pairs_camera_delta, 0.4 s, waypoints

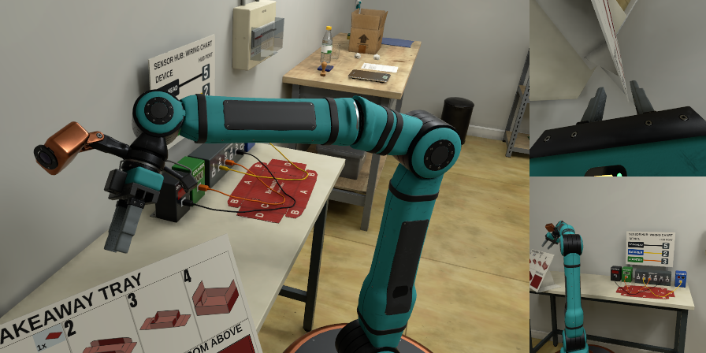R -237 109 778, -23 94 -27, 57 -10 -82, 43. Base. Camera 767, 5 -89 -45

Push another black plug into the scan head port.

position x=-1 y=+8 z=-8 rotation rx=-0.7 ry=-0.6 rz=-0.7 | base forward=+0 left=+0 turn_left=+0.0
